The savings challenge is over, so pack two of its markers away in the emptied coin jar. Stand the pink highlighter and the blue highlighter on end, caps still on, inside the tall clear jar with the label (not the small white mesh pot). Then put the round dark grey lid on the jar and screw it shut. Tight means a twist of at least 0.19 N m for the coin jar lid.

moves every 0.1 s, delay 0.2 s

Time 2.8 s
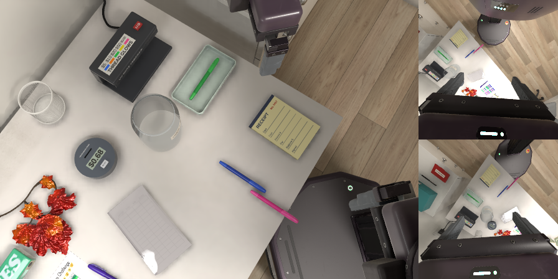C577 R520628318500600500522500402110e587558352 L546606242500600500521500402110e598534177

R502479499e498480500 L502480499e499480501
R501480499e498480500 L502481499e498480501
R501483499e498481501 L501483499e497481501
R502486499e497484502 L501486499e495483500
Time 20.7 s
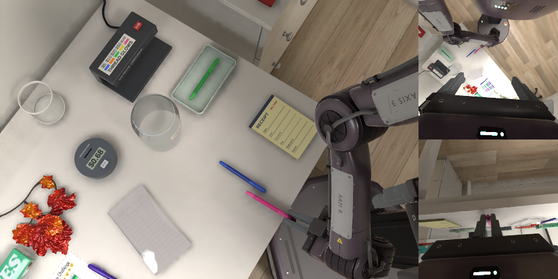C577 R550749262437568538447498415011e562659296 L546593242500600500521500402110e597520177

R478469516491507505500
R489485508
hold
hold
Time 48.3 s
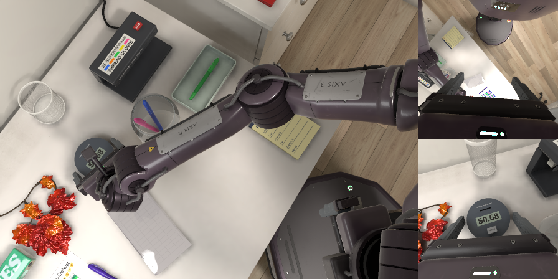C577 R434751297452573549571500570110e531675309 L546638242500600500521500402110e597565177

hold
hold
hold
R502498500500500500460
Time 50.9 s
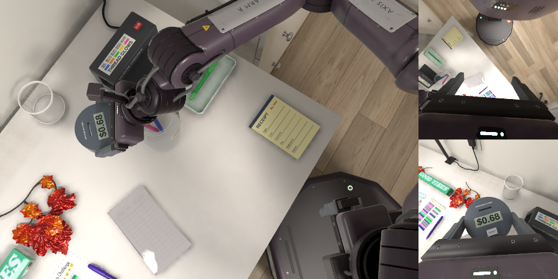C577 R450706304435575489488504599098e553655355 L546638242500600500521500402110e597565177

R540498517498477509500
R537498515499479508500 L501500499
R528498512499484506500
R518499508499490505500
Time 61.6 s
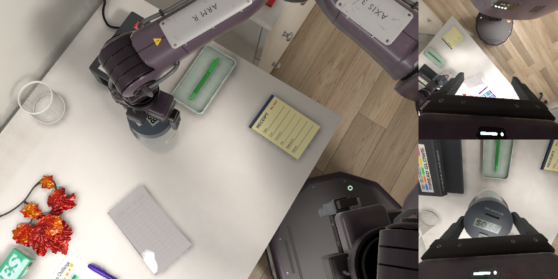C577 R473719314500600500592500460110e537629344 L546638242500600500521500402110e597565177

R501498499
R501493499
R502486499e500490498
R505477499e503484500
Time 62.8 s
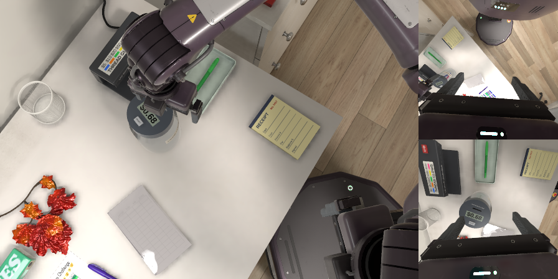C577 R485700313500600500592500460110e546618350 L547638242500600500521500402110e597565177

hold
hold
hold
hold
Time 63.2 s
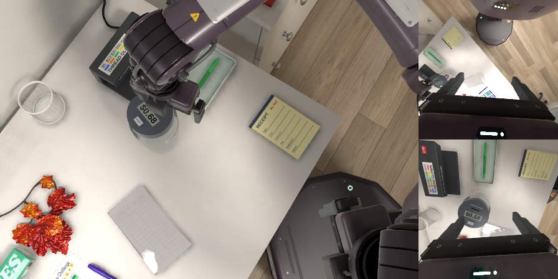C577 R485699312500600500592500460110e547618350 L546638242500600500521500402110e597565177

hold
hold
hold
hold
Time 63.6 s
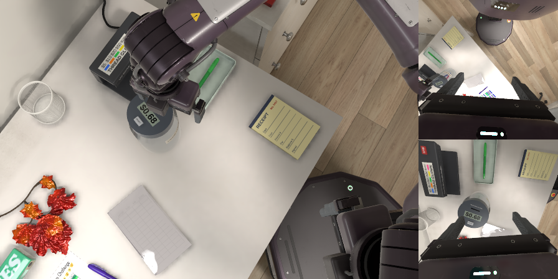C577 R485699313500600500592500460110e547618350 L546638242500600500521500402110e597565177

hold
hold
hold
hold
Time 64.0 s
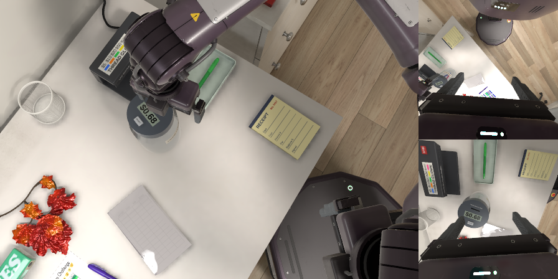C577 R485699312500600500592500460110e547618350 L546638242500600500521500402110e597565177

R501499499
done
